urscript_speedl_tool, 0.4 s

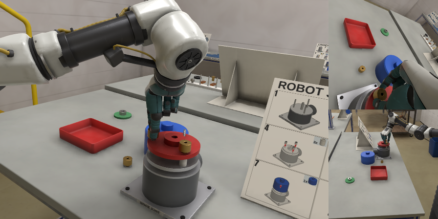R -6 233 523, 0 100 1, -16 -1 99, 9, tips 17 29 124, 16 62 125, 7 44 63, -10 43 56, -22 42 51. Base. Camera 387, 3 33 94, 100 -8 0

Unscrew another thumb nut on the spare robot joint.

speedl(in_tool([0.000, 0.000, 0.000, 0.00, 0.00, 0.00]), a=5)
rq_move(227)
set_thumb([0.007, -0.041, 0.010])
set_index([-0.004, 0.033, 0.009])
set_middle([0.000, 0.000, 0.000])
set_ring([0.000, 0.000, 0.000])
set_little([0.000, 0.000, 0.000])
set_base([0.000, 0.000, 0.000])
